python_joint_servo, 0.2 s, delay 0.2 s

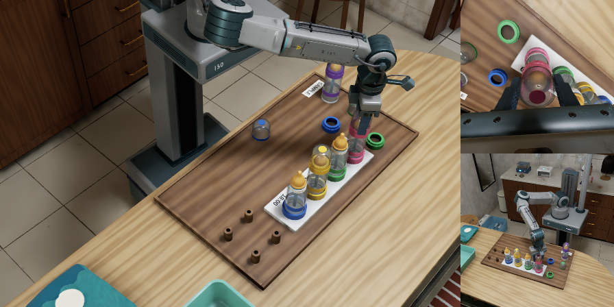R joints -141 -70 -102 96 -71 77 5, 600 51 160, 0 0 -100, 74 -68 0, 52. Torso joints 584. Base. Camera 1181 -906 1260, -49 43 -76, 65 76 1
arm.servo_j([-2.459, -1.228, -1.785, 1.678, -1.244, 1.338, 0.089])
arm.gripper.move(0.052)
torso.move(0.584)
base.move(0.000, 0.000, 0.000)

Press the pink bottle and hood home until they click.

arm.servo_j([-2.470, -1.235, -1.830, 1.685, -1.257, 1.291, 0.096])
arm.gripper.move(0.061)
